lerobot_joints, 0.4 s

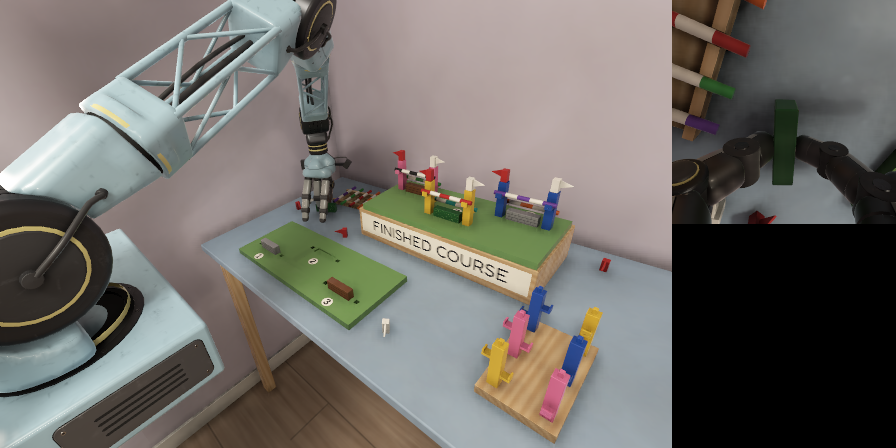R joints -7 64 36 78 -41 54 -154, 755 372 41, -4 -2 -100, -88 -46 4, 11, tips 0 -18 175, 30 107 171, 0 16 176, -30 102 173. Torso joints 500. Base. Camera 114 -432 544, 56 66 -50, 72 -69 -12
{"j1.pos": -7.4, "j2.pos": 63.9, "j3.pos": 35.8, "j4.pos": 77.7, "j5.pos": -40.7, "j6.pos": 53.9, "j7.pos": -154.4, "grip.pos": 7, "thumb_x.pos": 0.0, "thumb_y.pos": -18.4, "thumb_z.pos": 174.5, "index_x.pos": 30.3, "index_y.pos": 106.6, "index_z.pos": 171.2, "middle_x.pos": 0.0, "middle_y.pos": 16.3, "middle_z.pos": 176.5, "ring_x.pos": -30.3, "ring_y.pos": 101.7, "ring_z.pos": 173.4, "t1.pos": 499.6, "forward.pos": 0.0, "left.pos": 0.0, "turn_left.pos": 0.0}

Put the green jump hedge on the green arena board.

{"j1.pos": -3.1, "j2.pos": 55.3, "j3.pos": 34.4, "j4.pos": 92.2, "j5.pos": -39.2, "j6.pos": 48.0, "j7.pos": -145.1, "grip.pos": 0, "thumb_x.pos": 0.0, "thumb_y.pos": 1.5, "thumb_z.pos": 166.0, "index_x.pos": 30.3, "index_y.pos": 108.9, "index_z.pos": 169.5, "middle_x.pos": 0.0, "middle_y.pos": -13.6, "middle_z.pos": 161.8, "ring_x.pos": -30.3, "ring_y.pos": 97.8, "ring_z.pos": 175.3, "t1.pos": 499.5, "forward.pos": 0.0, "left.pos": 0.0, "turn_left.pos": 0.0}
